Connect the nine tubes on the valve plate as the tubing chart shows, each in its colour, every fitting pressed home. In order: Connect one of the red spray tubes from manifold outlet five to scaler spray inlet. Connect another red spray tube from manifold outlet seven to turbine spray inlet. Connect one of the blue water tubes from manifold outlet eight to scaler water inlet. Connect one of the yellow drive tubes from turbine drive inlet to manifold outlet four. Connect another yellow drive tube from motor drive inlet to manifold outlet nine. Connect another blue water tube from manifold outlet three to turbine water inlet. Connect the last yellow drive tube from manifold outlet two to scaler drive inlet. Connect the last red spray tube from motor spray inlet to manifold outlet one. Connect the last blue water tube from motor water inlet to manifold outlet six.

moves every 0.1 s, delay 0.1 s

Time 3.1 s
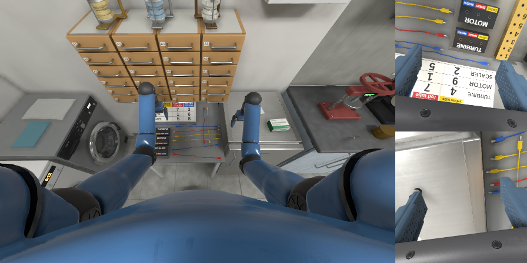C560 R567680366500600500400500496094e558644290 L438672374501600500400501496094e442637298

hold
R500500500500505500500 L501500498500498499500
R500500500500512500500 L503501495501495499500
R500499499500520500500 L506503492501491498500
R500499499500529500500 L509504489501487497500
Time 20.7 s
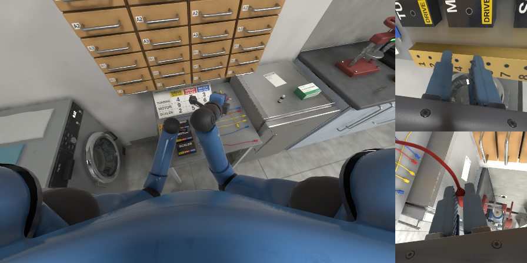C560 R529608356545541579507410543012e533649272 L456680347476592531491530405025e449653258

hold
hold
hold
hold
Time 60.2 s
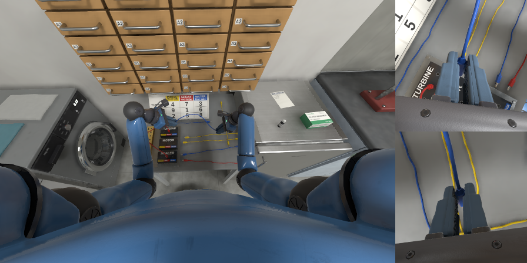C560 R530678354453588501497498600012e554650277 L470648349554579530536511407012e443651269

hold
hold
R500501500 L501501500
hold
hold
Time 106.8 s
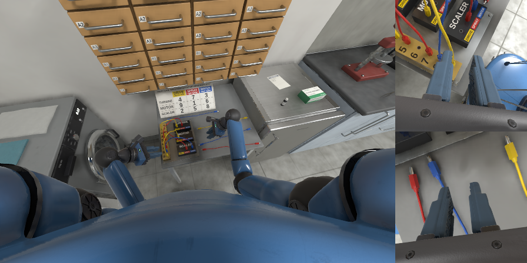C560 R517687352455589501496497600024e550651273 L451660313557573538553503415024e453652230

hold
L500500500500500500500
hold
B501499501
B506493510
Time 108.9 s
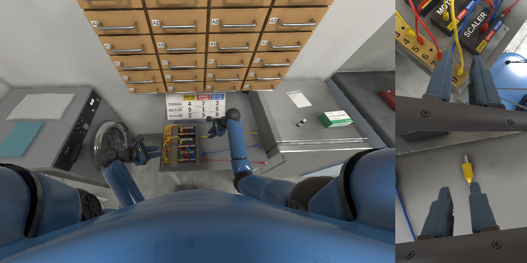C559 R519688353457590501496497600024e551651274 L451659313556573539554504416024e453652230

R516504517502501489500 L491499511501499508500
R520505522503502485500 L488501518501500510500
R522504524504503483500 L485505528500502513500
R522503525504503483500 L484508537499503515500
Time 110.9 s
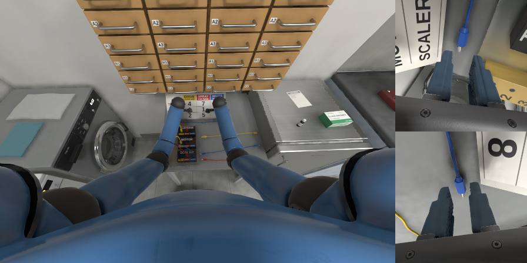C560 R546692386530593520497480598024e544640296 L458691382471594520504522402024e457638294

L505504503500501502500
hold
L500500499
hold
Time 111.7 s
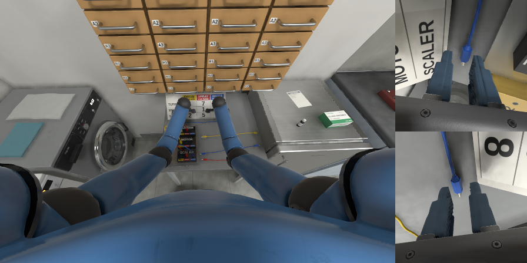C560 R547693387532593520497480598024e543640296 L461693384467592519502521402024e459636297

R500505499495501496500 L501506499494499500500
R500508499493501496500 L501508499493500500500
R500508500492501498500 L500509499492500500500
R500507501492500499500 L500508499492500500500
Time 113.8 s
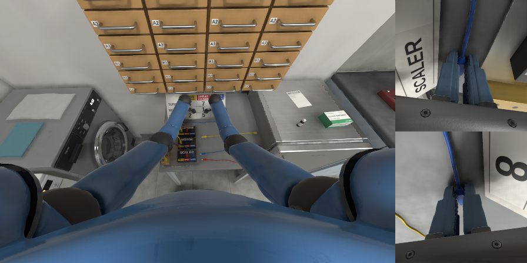C560 R547698387538593504497497600012e540631307 L461698383466594502503504400012e461626307

R498484498512500500500 L503483499513500501500
R499490498508500499500 L502490499508500501500
R500497500 L501497500
R500501501500500500500
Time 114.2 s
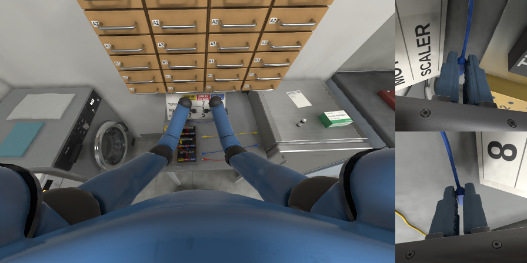C559 R546692387537591518497482598012e541639299 L462693384466592517503519402012e460635299

hold
hold
hold
R499498499 L500499498
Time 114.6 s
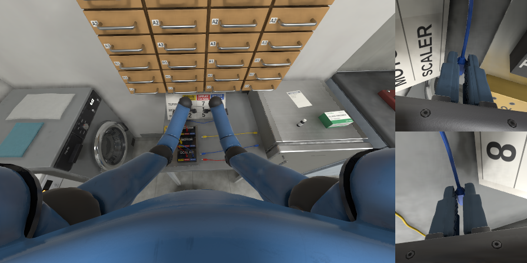C560 R546693387537591518497482598012e541639298 L462693383466592516503519402012e460635298

L500499499
hold
hold
R501498497500500502500 L503496503503502500500
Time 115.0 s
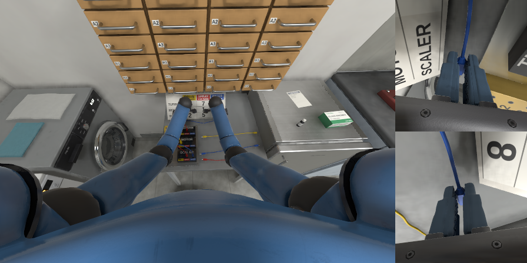C560 R546692387537591518497482598012e541639298 L462693383466592517503519402012e460635298

R501496493500499505500 L506492507506504500500
R501496488500499508500 L509487511509506501500
R500496485500500510500 L512481512512508500500
R497494485499499512500 L513471508514509497500
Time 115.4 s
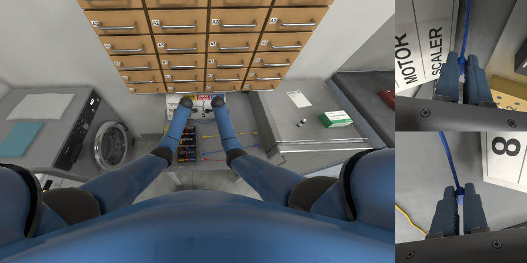C560 R546691383529594518498482598012e544642293 L466689387467590529496529404012e461637294

R493492484499499514500 L511462501513508494500
R488489484498500516500 L506458493509506491500
R485487486498500517500 L500458486505504487500
R483486489498499517500 L494467483500502484500
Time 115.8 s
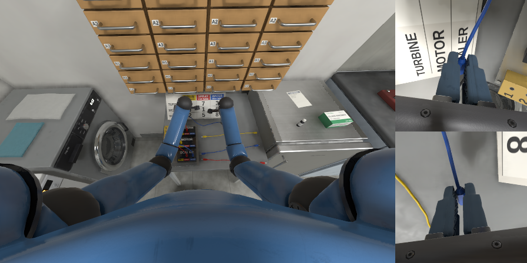C559 R542687376507598517501483599012e548645288 L469672386481587546490545411011e457643286

R482487490497499516500 L491479481496500483500
R482488492497500515500 L489489481494499483500
R483489493498500515500 L488495481493499483500
R482489493498500514500 L489499482492499483500
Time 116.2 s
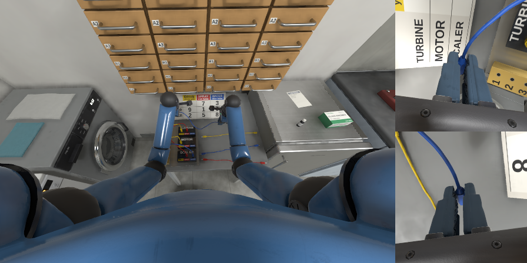C560 R535682373486598514504487599012e549645287 L466664379501590543500543410011e452645284

R481489493498500514500 L490502483492499484500
R480490494499500514500 L491504484493499484500
R479492495499500514500 L491505485493499483500
R479493495498500514500 L491506487493500483500
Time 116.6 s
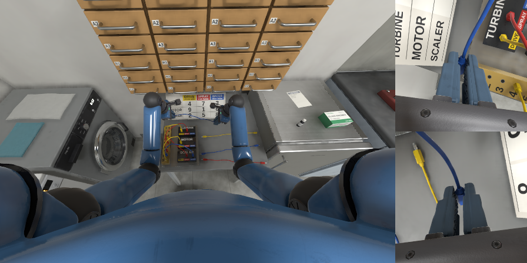C560 R526677369463592512506490599012e551646286 L461665371526591532512530405011e444646281

R479494495498500514500 L491508488494500483500
R478496496499500514500 L492508489496500482500
R477497496499501515500 L493507489497500482500
R476498495499501515500 L493508489497500483500
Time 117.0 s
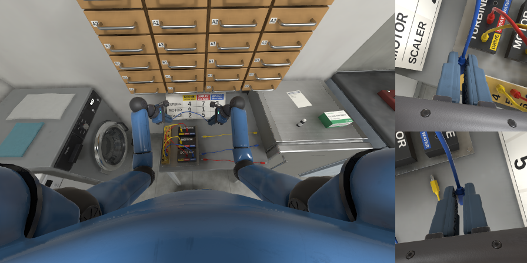C560 R518675368446584510508493599012e551647285 L458668366547584525517519403011e440647279

R477499495500501515500 L493509489497501483500
R477500496500501515500 L492509490498501482500
R477501496500501516500 L492509490499500482500
R477502496500501516500 L493509490499500483500
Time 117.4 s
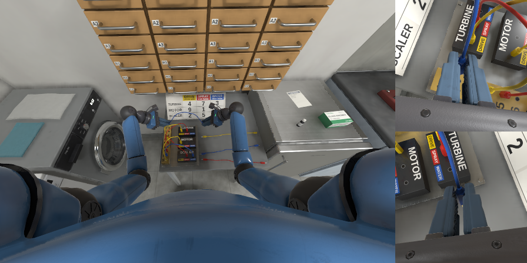C560 R506674366427567510511497599012e551648280 L454672361571567521521509403011e435649274

R478503495500501515500 L493509490500501483500
R480504496501501514500 L494509491501500484500
R482503497501501513500 L495508491501500486500
R484503498501501511500 L496507491501500488500
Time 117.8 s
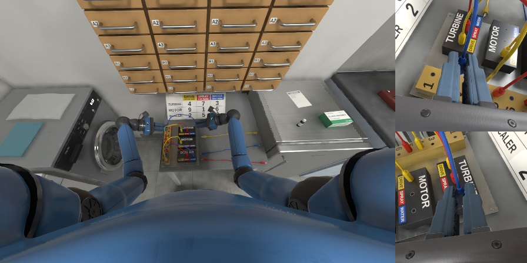C560 R497676364415551511513499599012e551649278 L452676357584549521522504403011e433649272

R487504498501501510500 L497507493501500489500
R491509498500501507500 L500510495501501493500
R496513499500500504500 L504513497500501496500
R499513500 L506512500
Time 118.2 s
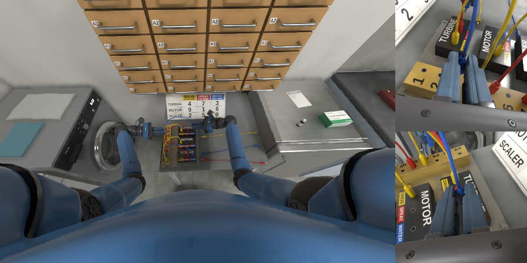C560 R492678364409538513514500599012e551650276 L451679354591535521522502402011e432649271

R500510500 L505508501
R500505500 L502504500
hold
hold
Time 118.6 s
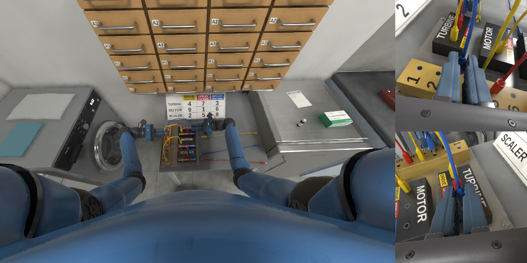C560 R491683363408537513514500599012e550649277 L452683354592534521522501402011e432649272

hold
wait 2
R501500500 L501500501
hold
R500500500
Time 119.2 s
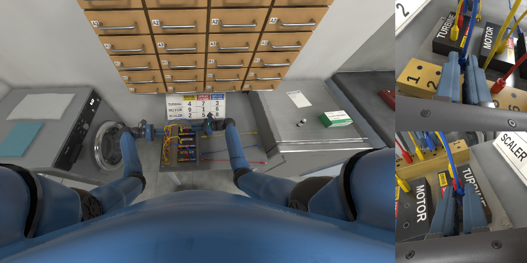C560 R491683364408537513514500599012e550649277 L453683354592534521522501402011e432649272

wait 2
R499501499 L499500500500500498500
R499502499 L498500500500500496500
R499503499 L498501500500500496500
R499503499 L499503499500500497500
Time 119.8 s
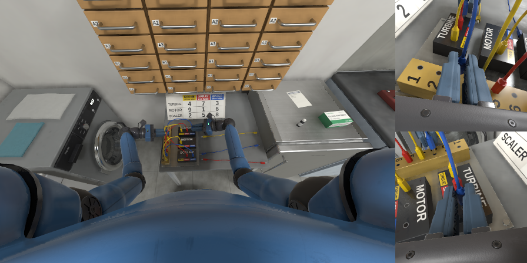C560 R491683363408537513514500599012e550649277 L452683354593531521522501402011e431648273

R500504500 L500504499
R500504500 L500504500
R500503500
hold
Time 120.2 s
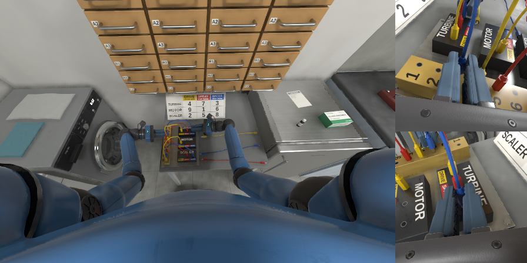C559 R491685364408537513514500599012e550649277 L452685354594528521522500402011e430648274

hold
R500502500 L500503501
R500504501499500499500 L500504501500499501500
R500507501 L500506501
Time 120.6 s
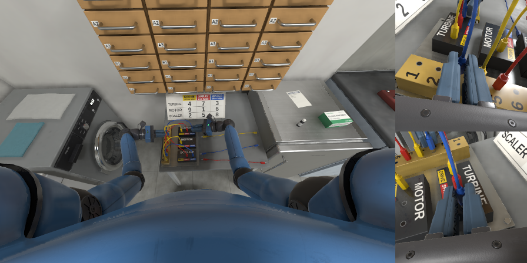C559 R491685364408537513514500599012e550649278 L452686354594528521522500402011e430648274

R500508501 L500509501
R500511501 L500512501
R500514501 L500513501
L500511500
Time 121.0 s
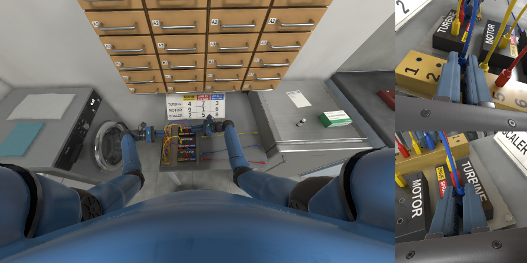C559 R491688365408536513514500599012e550649280 L452688355594527522522501402011e430648276

L500510501
R499506501 L500506501
R500502501 L501501500
R500501501
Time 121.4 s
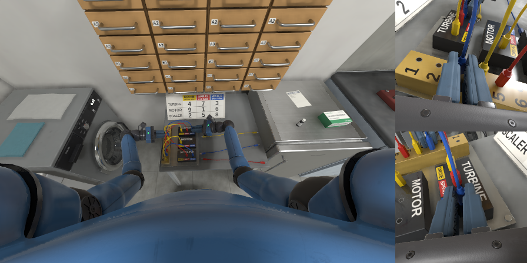C559 R491687364407536513514500599012e550649280 L452687355594528522522501403011e430648276

hold
R500502501
hold
hold
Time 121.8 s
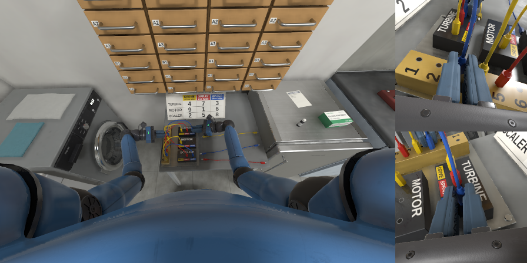C559 R491687364408537512514501599012e550649279 L452687354593529522523500403011e430648274

R500502501500501499514 L500501500500501500515
R500502501500501499505 L500501500500501500506
hold
hold
hold
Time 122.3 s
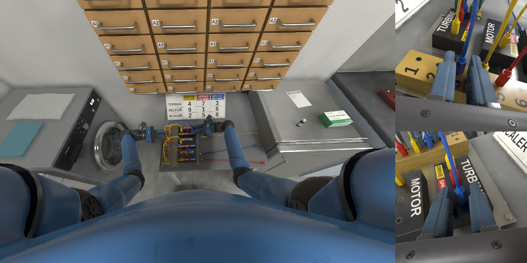C559 R491688364408537513514501599018e550649278 L452688354593529521522501402025e430648274

hold
hold
hold
R509497499 L491497499
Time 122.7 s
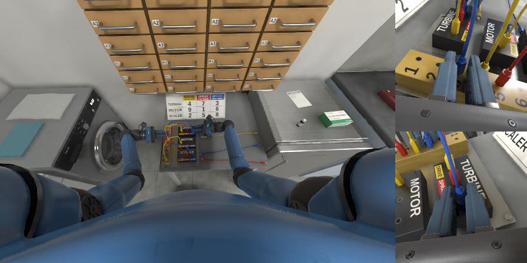C559 R491688364408538513514500599017e550649278 L452688354593529521522500402017e430648274

R518494497 L482492497
R525494497500499496500 L480479495499499503500
R529496498499499492500 L484466495499498507500
R531498499498499489500 L491457496499497509500
